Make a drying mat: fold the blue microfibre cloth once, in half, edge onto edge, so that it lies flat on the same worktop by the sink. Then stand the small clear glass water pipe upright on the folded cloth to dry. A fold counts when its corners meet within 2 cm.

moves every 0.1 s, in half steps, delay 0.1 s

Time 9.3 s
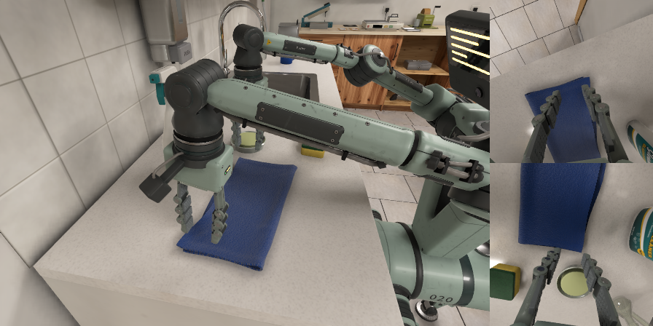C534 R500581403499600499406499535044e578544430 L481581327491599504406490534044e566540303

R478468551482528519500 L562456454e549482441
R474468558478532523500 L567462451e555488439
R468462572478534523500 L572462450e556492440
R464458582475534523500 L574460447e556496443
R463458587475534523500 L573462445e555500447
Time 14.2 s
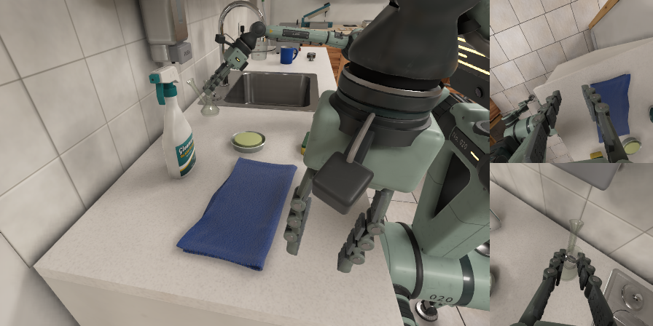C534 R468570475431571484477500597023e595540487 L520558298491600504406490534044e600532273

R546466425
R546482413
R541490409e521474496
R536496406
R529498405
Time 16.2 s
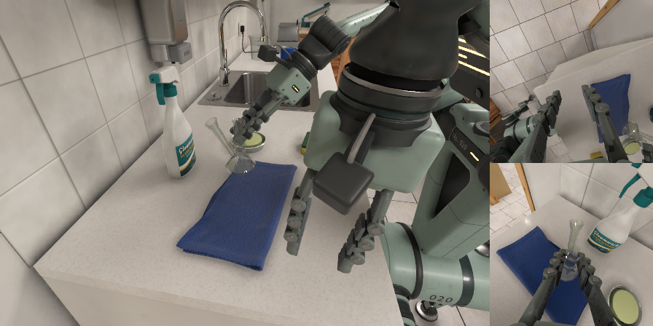C534 R497563373431571484477500597023e602514441 L520558298491600504406490534044e600532274

R516526449e501504462
R510514473e500502480
Re500500494
R501498499
R500498500
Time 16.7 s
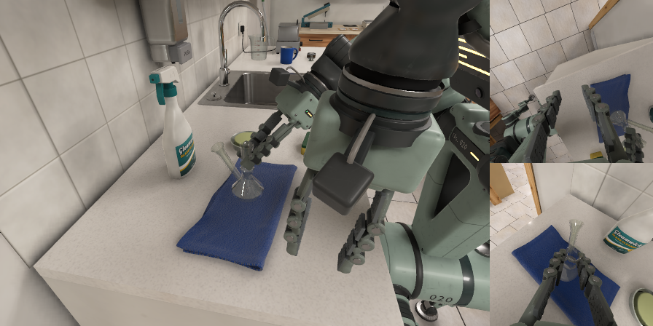C534 R501569361431571484477500597023e602514432 L520558298491600504406490534044e600532274

R500502500
R501514501
R501526501e492506506
R501526499e487508510
R501522499499500499500e489508509
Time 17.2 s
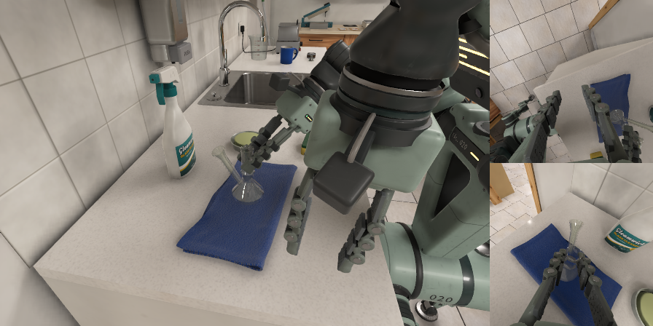C534 R501571361431571484477500597023e601515432 L520558298491600504406490534044e600532274

R501516501
R501510501
R500506500
hold
R500502500
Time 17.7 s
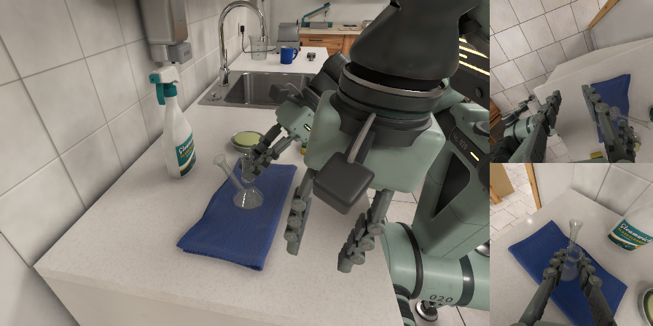C534 R501576361431571483477501597023e599516433 L520558298491600504406490534044e600532274

hold
R500502500500500500525
hold
hold
hold
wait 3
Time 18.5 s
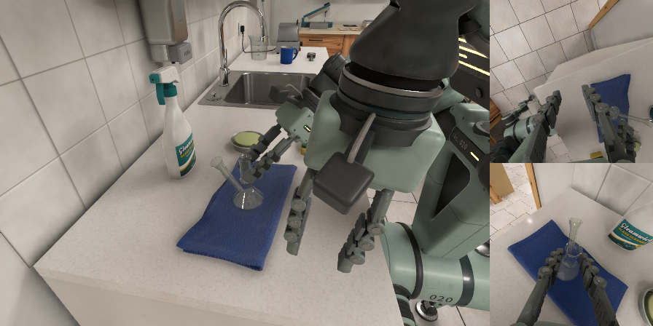C534 R501576361432571483477500597040e599516433 L520558298491600504406490534044e600532274

hold
R501496501
R516484504
R531468508
R544454515
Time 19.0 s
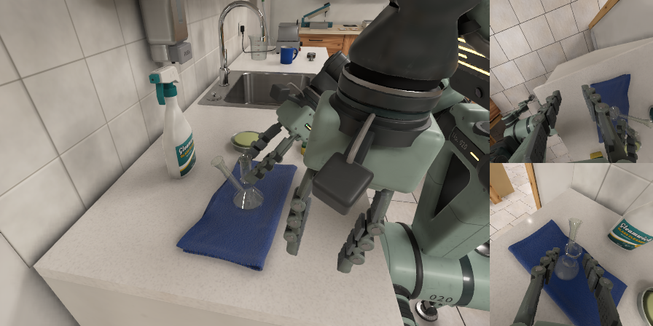C534 R502575362432571483477501597048e601515434 L520558298491600504406490534044e600532274

R553446521
R558442532
R563442542
R563444550
R561444552e539486572
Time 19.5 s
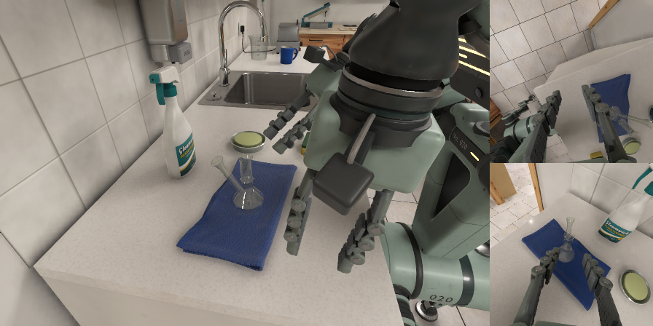C534 R517560369431571483477501597048e613506444 L520558298491600504406490534044e600532274

R556448549e532494570
R546458542e523500559
R527476524e510504535
R509492508
hold
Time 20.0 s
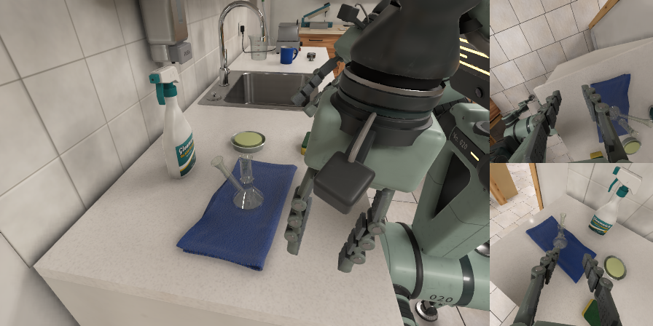C534 R531548380431570483477501597048e622504460 L520558298491600504406490534044e600532274

hold
hold
hold
hold
hold
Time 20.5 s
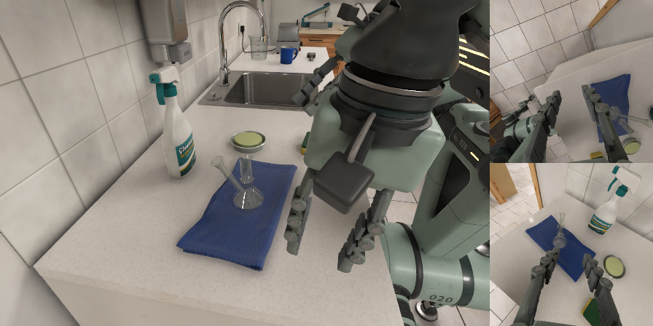C534 R531548380432571483477501597048e621505460 L520558298491600504406490534044e600532274

hold
hold
hold
hold
hold
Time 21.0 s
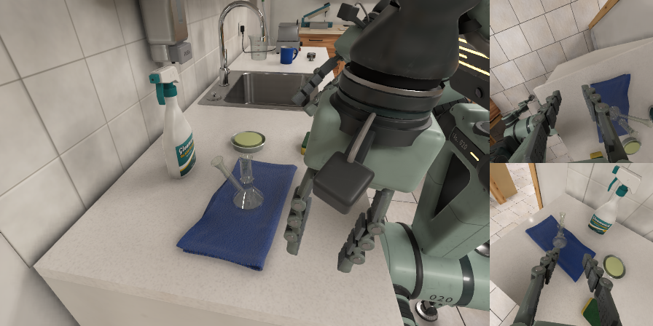C534 R531548380432571483477501597048e621505460 L520558298491600504406490534044e600532274

done
